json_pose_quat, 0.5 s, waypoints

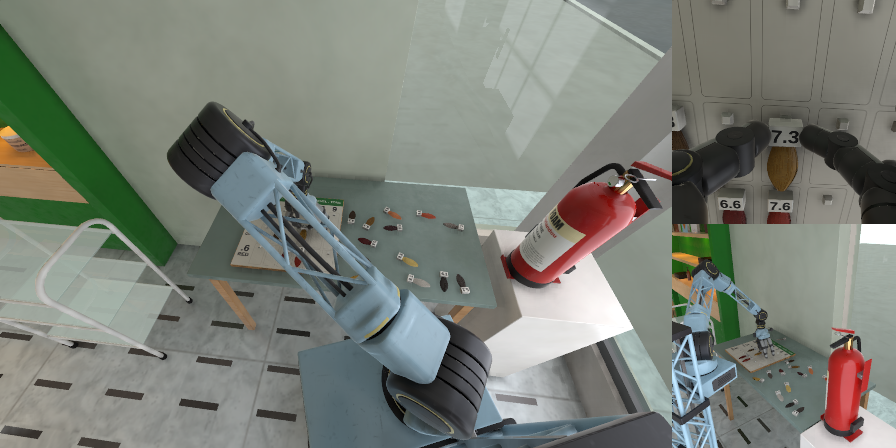R 707 158 57, 0 0 -100, -33 -94 0, 22, tips 0 -23 175, 30 95 176, 0 23 178, -30 96 176. Camera 14 186 916, 61 -14 -78, -23 -97 0
{"arm": {"position": [0.707, 0.158, 0.057], "rotation": [0.000, -0.986, 0.169, 0.001], "gripper": 0.022, "thumb": [0.000, -0.023, 0.175], "index": [0.030, 0.095, 0.176], "middle": [0.000, 0.023, 0.178], "ring": [-0.030, 0.096, 0.176]}}

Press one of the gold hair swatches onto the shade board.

{"arm": {"position": [0.706, 0.158, 0.050], "rotation": [0.000, -0.986, 0.168, -0.001], "gripper": 0.007, "thumb": [0.000, -0.008, 0.170], "index": [0.030, 0.094, 0.176], "middle": [0.000, 0.000, 0.169]}}
